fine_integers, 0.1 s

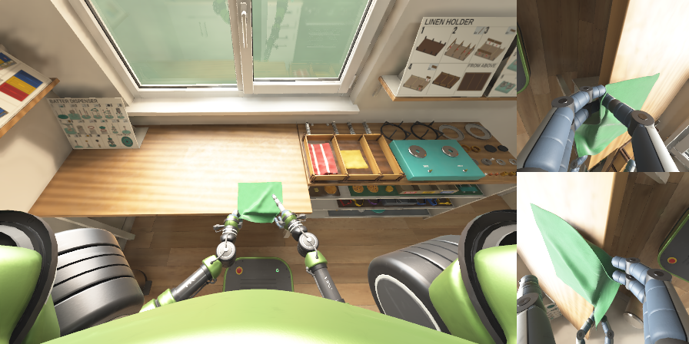R 372 -95 804, 48 34 -81, -79 -23 -57, 101, tips 0 -97 132, 12 21 147, -12 21 147. L 363 97 803, 57 -13 -81, 82 9 57, 0, tips 0 3 145, 12 -5 147, -12 -5 146. Base. Head 0 58. Camera 99 0 1646, 53 0 -85, 0 -100 0
37228,-9514,80396,-20693,14647,-2768,10145,0,-9743,13231,1152,2118,14653,-1151,2105,14652,36341,9742,80307,17669,18671,4305,0,0,290,14550,1151,-513,14710,-1152,-466,14647,0,0,0,-13,10129

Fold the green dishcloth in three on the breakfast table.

36862,-10172,80173,-19998,15916,-3197,10080,0,-9746,13235,1151,2108,14659,-1152,2094,14657,35856,9851,80294,17622,18612,4373,0,0,-2707,12413,1151,2034,13229,-1152,1901,13275,6,-22,0,-11,10128
